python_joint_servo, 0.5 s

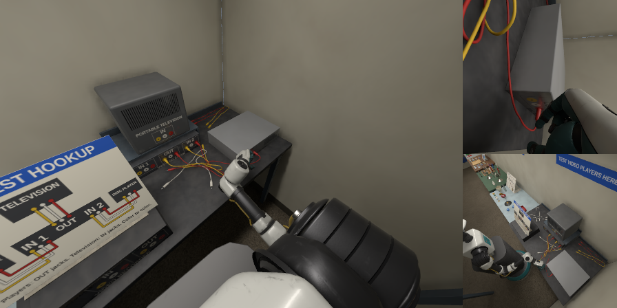R joints -2 14 105 -39 -73 10, 392 -448 74, -17 -69 -70, 95 -31 8, 11, tips 15 29 124, 15 65 125, 7 44 74, -10 40 66, -21 39 60. Torso joints 369. Base. Head -38 45. Camera 66 -54 671, 54 -43 -72, -62 -79 1
arm.servo_j([-0.041, 0.247, 1.831, -0.677, -1.279, 0.181])
arm.gripper.move(0.011)
arm.move_thumb(0.015, 0.029, 0.124)
arm.move_index(0.015, 0.065, 0.125)
arm.move_middle(0.007, 0.044, 0.074)
arm.move_ring(-0.010, 0.040, 0.066)
arm.move_little(-0.021, 0.039, 0.060)
torso.move(0.369)
base.move(0.000, 0.000, 0.000)
head.move(-0.667, 0.790)

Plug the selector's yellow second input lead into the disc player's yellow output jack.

arm.servo_j([0.157, 0.058, 1.696, -0.772, -1.570, 0.322])
arm.move_thumb(0.015, 0.030, 0.124)
arm.move_middle(0.006, 0.044, 0.075)
